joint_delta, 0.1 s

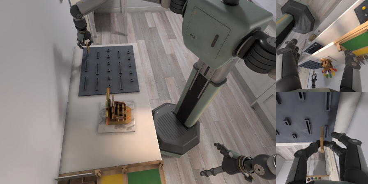R joints 92 60 -123 54 -68 5 110, 490 -678 130, -9 -23 -97, 93 -37 0, 2, tips 0 -10 145, 23 33 147, 0 10 143, -23 33 147. L joints 93 102 -108 120 -64 13 -58, 333 409 184, 10 -41 -91, 97 24 0, 126, tips 0 76 145, 23 -74 147, 0 -74 147, -23 -74 147. Torso joints 836. Base. Camera 740 371 954, -34 -48 -81, -84 53 4

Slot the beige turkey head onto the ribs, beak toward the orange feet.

R555561520657456426529498t500506497i500501500m500494498r500500500 B500500500
